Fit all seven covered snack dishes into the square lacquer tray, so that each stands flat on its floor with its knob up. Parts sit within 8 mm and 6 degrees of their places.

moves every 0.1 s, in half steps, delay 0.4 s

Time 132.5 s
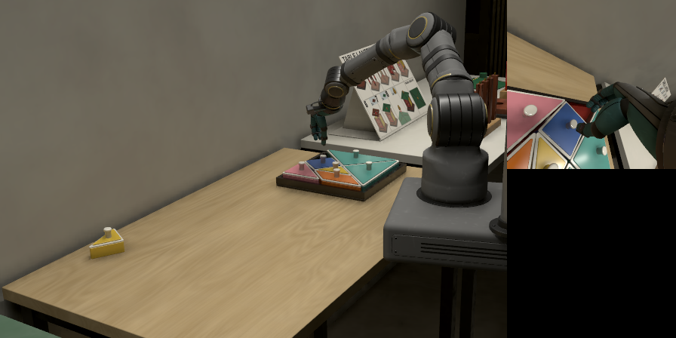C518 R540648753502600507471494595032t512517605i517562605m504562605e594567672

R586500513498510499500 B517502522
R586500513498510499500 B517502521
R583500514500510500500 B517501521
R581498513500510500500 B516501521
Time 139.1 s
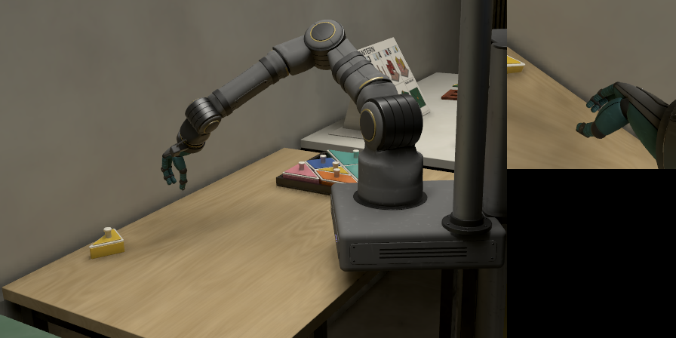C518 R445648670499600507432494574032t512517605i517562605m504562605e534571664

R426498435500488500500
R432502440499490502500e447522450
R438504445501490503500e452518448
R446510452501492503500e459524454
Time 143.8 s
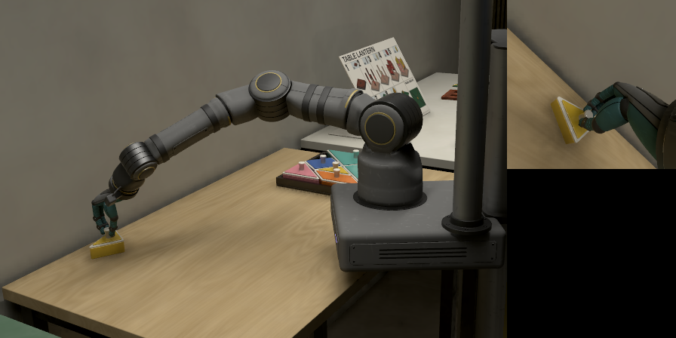C518 R412664641497600507422494562009t513527605i517550606m504548606e507592644

Rt500507498i499495498
Rm500497499
hold
hold
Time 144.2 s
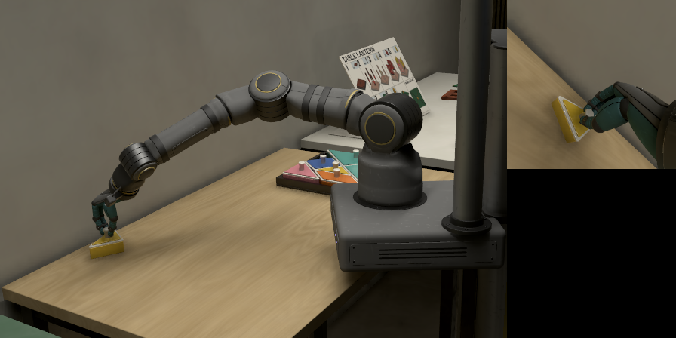C518 R412664641497600507422494562007t513530604i518550605m503548605e507592644

hold
hold
hold
hold
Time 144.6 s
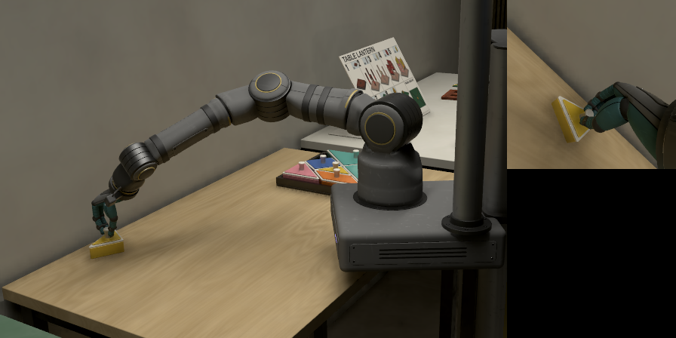C518 R412664641497600507422494562007t513529604i517550605m503548605e507592644

R499494502
R499490502
R499480502
R502472501
R502460501
R502450501
R502440501t500509497i500494498
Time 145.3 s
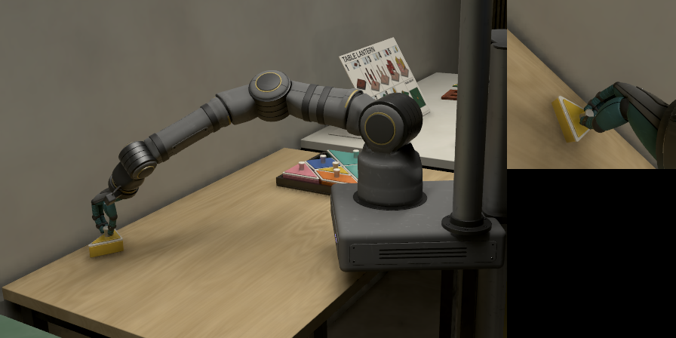C518 R412662641497600507422494562007t513529604i517550605m503548605e507591644

R507434508t501510497i500493498m501496498
R525440526t501511497
R544452545500502500500
R564474564500504500500m500496498
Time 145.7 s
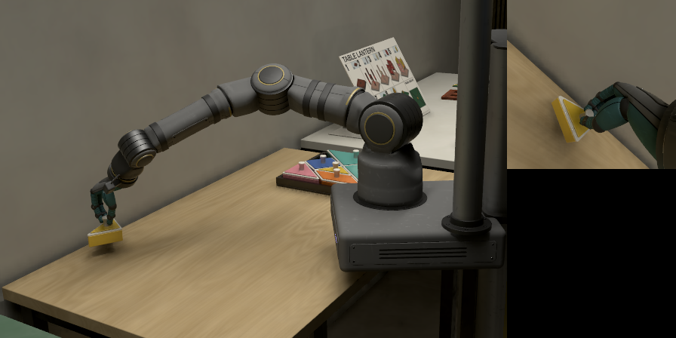C518 R412654641497600507422493562007t513529604i517550605m503548605e508587645

R575488577
R583496583498504499500
R587494588498506499500
R588496586500506500500
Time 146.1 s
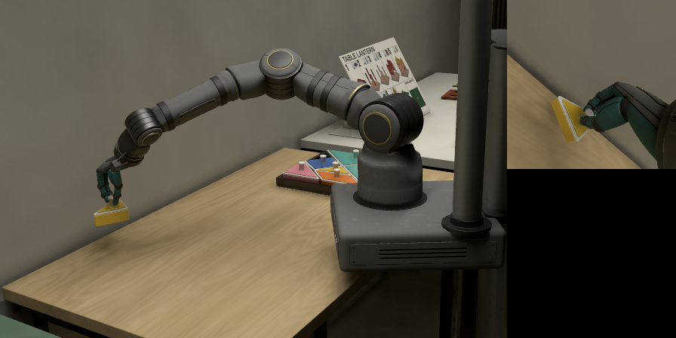C518 R419645648497600507423493563007t513530605i518550605m504548605e515579651

R588496586501506498500
R588500586501506498500
R588500586
R589502589498504499500
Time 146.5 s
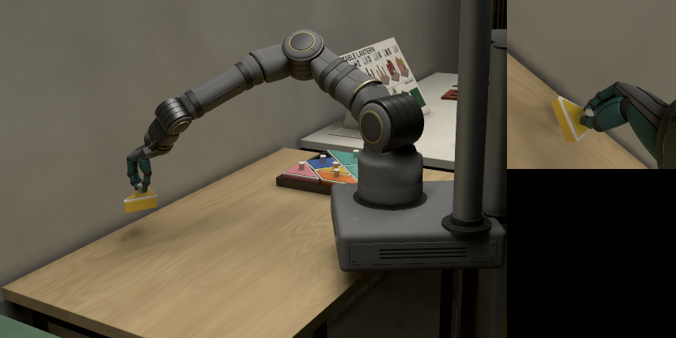C518 R434645664497600507425493565007t513530605i518550605m504548605e529572661

R589500589498506499500e577474513
R588498591
R586498590501506498500
R586498590
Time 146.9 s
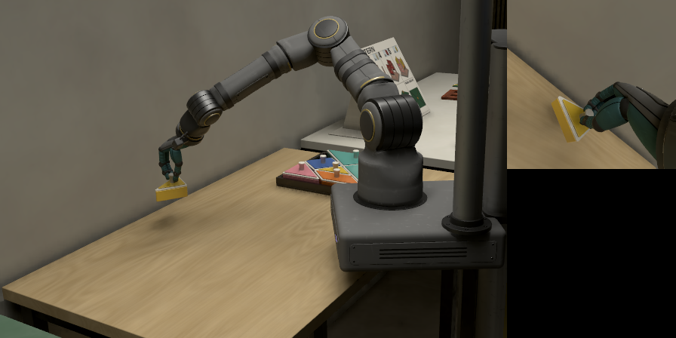C518 R450645679497600507427493568007t513530605i518550605m504548605e544567667

R585498589500506500500
R585500589500506500500
R583500588500506500500
R584500586500506500500
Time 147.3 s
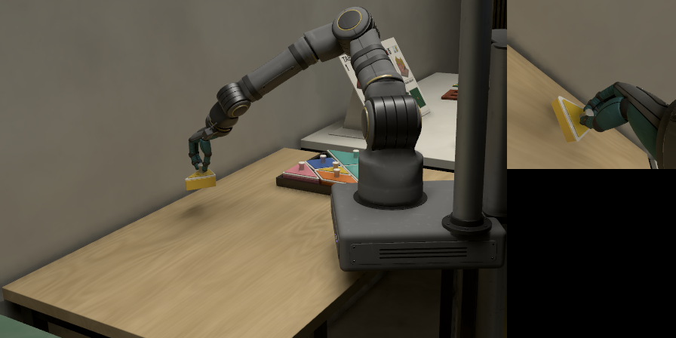C518 R467645696498600507429493570007t513530605i518550605m504548605e557563668

R582498585
R584500586500506500500
R585500589
R588498586501506498500
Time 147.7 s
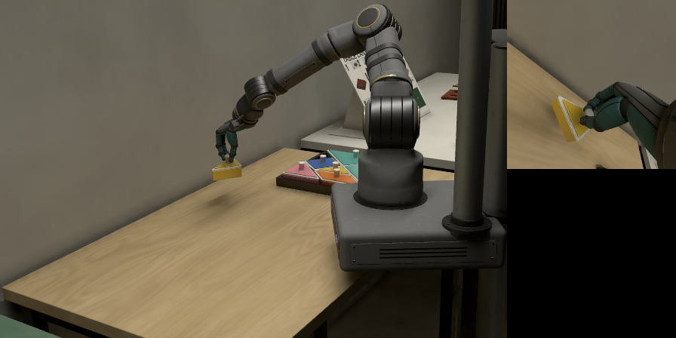C518 R482645712498600507431493573007t513530605i518550605m504548605e568563668

R589494584
R588492586500506500500
R589494589500506500500
R589496589
